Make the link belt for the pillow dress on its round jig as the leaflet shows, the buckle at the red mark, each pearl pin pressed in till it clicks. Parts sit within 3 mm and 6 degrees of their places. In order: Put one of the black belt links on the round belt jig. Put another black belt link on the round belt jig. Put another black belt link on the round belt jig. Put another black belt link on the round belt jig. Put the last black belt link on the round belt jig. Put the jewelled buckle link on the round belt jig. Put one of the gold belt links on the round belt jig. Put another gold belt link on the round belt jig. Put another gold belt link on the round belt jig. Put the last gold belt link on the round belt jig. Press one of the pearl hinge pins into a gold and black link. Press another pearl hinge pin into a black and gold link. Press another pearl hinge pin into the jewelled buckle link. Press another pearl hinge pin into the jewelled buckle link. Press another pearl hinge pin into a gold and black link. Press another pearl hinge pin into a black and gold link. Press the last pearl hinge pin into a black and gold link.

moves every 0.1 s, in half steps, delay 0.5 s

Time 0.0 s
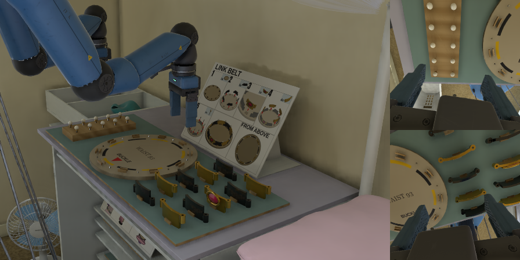C521 R490617574500600500543500410094e441572513 L414616667500600500543500410094e378581599

hold
R500500497
R502500496 B500501501
R504500492 B500503501
R504498489 B500504502
R504498486500502500500 B500505502
R505500485 B501507503
R509500479500502500500 B501508504
R511500475 B501509504
R511500472500502500500 B500510505
R512500471 B500511505
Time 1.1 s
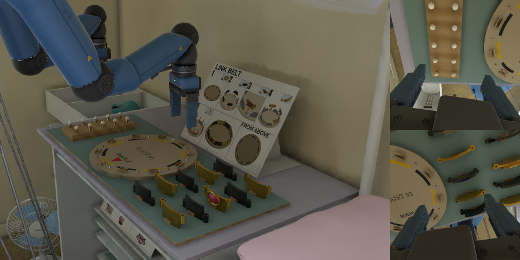C521 R490617573500600500543500410094e440573513 L413616668500600500544500410094e378580600

R513498468500502500500 B501511506
R513498466500504500500 B501512506
R516500463 B501514506
R516500463499502498500 B501515507
R516500460499504498500 B501515507
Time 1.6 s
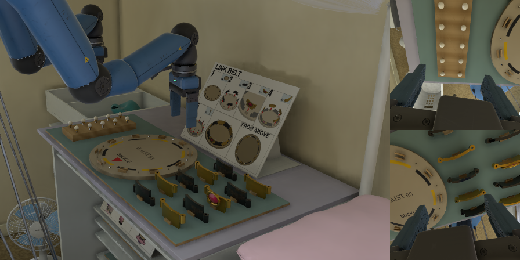C521 R490617573500600501543501410094e438574515 L409617673500600500545500411094e375580604

R516500460 B501515507
R518500456500502500500 L499498498 B501516508
R518500456500504500500 B501516508
R518500456 B500516508
R519498455498502501500 B501517508
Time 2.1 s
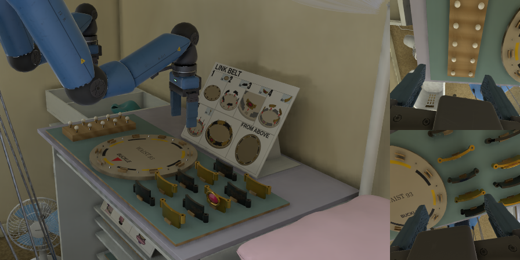C521 R490617573500600501543501410094e436576518 L403616680500600500547500412094e370580611

R518498453498504501500 B501517508
R518500456500504500500 B501516508
R518500456 B501516508
R518500456499502498500 B501516507
R518500459499504498500 B501516507
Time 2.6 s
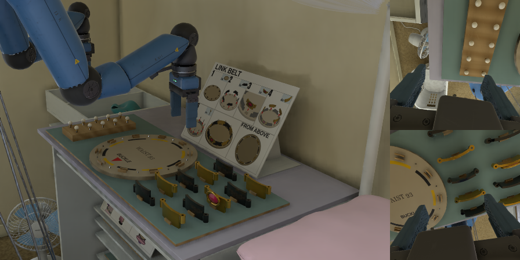C521 R490617573500600501543501410094e432578522 L394616689500600500550500413094e364581619

R516500460500504500500 B501515507
R516500460500504500500 B501515507
R514500461 B500514507
R514498464500502500500 B500513507
R514498464500502500500 B501512506
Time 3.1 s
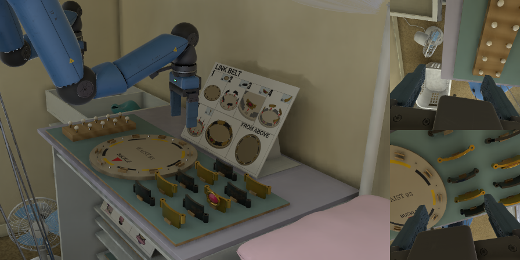C521 R490617573500600500543501410094e428579527 L386616698500600500552500415094e357581627

R514500467 B501512505
R512500471500502500500 B501511505
R511500475 B501510505
R507500478497502500500 B501508504
R507500481 B500507503
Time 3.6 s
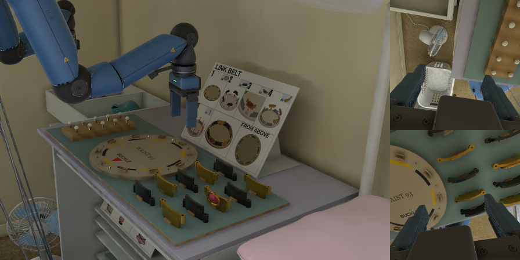C521 R490617573500600501543501410094e425580532 L377617706500600500555500416094e351581634

R507500484500502500500 B500506503
R505500485 B500505502
R504500489 B500504502
R503500495
hold
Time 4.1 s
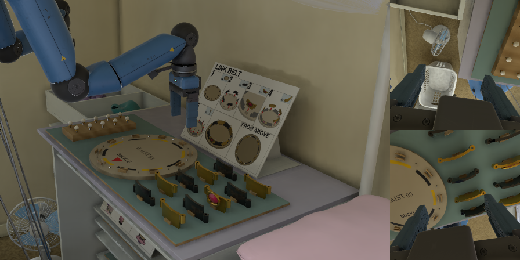C521 R490617573500600500543500410094e423580536 L372617711500600500556500417094e347581639

hold
R500500497
hold
hold
hold
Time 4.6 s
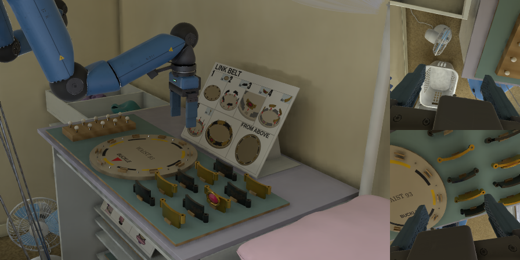C521 R490617573500600500543500410094e422580538 L369616714500600500557500418094e345581641

R500502500 L500502500
R500512500e500512500 L500512500e500512500
R500528500e500530500 L500528500e500530500
R500540500e500542500 L500540500e500542500
R500550500e499544498 L500548500e499544498
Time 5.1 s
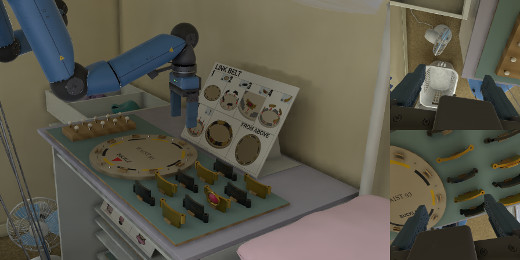C521 R490617572500600500543500410094e422580538 L369616713500600500557500418094e345581641

R500552500e497542500 L500552500e500542497
R500544500e499540498 L500546500e499540498
R500536500e500540500 L500538500e500540500
R500538500e500540500 L500538500e500540500
R500538500e500540500 L500536500e500540500
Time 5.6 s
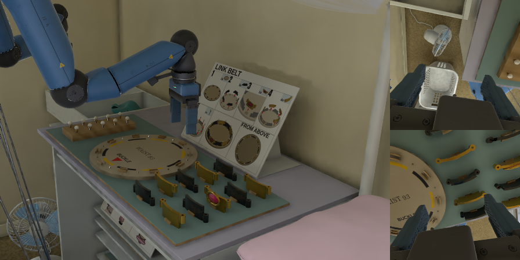C521 R490623573500600500543500410094e422586538 L369622713500600500557500418094e345586641

R500538500e500540500 L500538500e500540500
R500538500e500540500 L500538500e500540500
R500536500e500540500 L499536498e500540500
R500524500e503538500 L499524498e500538503
L500510500
